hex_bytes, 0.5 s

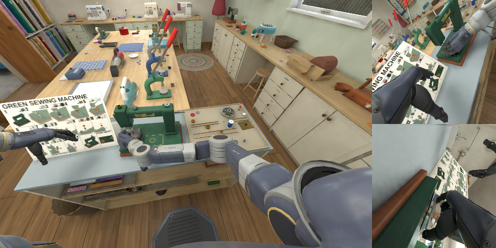R -294 552 389, -9 41 91, -99 0 -10, 52, tips 15 1 125, 16 92 126, 6 45 63, -10 43 56, -22 41 51. L -507 451 243, 0 100 0, -45 0 -89, 96, tips 15 12 123, 21 -106 124, 4 -106 125, -13 -107 122, -28 -104 102. Base. Head -11 50. Camera 625, 0 76 64, 100 0 0

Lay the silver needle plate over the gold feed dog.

7FB8008138097E480F9CA800800800800800800800800800800800800800800800800800800800800800000800800800800800800800800800800800800800800800800800800800800
